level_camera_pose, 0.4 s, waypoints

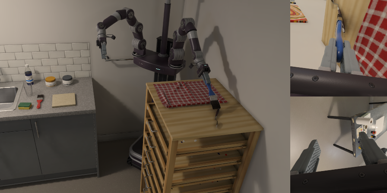R -265 783 1837, 18 72 -67, 20 -70 -69, 75. L 460 828 1559, 24 51 -82, -15 86 49, 14. Camera 1334, 3 52 85, 100 -5 0
R434696709518572433520430431075 L615707640524551418485586549014

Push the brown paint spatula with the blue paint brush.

R434696709518571433520430431075 L615707640525551418484586549001
